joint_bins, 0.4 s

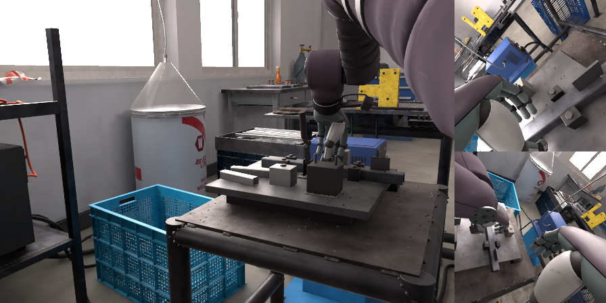R joints -13 6 2 114 -47 35 42, 593 -203 283, 0 0 -100, 100 0 0, 114, tips 15 -24 137, 21 109 141, 4 109 141, -13 110 136, -28 111 118. L joints -20 63 6 62 -26 28 -12, 779 -71 76, 9 10 -99, -70 72 0, 43, tips 15 -13 140, 21 -71 141, 4 -71 141, -13 -71 136, -28 -73 121. Torso joints 405. Camera -18 368 293, 95 -22 -20, -23 -97 -2

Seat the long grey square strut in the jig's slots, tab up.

128 128 128 128 128 128 128 255 128 128 128 128 128 128 128 128 128 128 128 128 128 128 128 124 112 138 113 130 161 124 94 128 128 128 128 128 128 128 128 128 128 128 128 128 128 128 128
